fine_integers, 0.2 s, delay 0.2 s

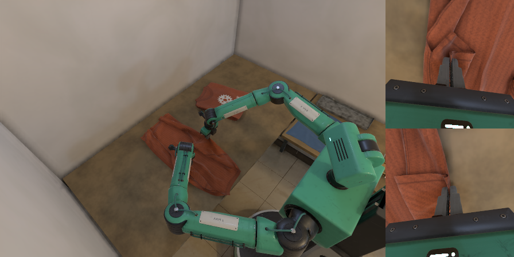R 719 -72 46, 10 0 -99, -1 -100 0, 3. L 677 177 38, 10 1 -100, 3 -100 0, 3. Base. Camera 152 611 1242, 45 -44 -78, -73 -69 -3
71853,-7171,4579,31342,-226,1624,335,67654,17713,3841,-31316,-456,-1547,340,0,0,0

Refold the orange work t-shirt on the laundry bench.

71345,-8315,7333,31290,-1141,1616,53,67225,18686,6924,-31260,-1427,-1521,18,1,0,0
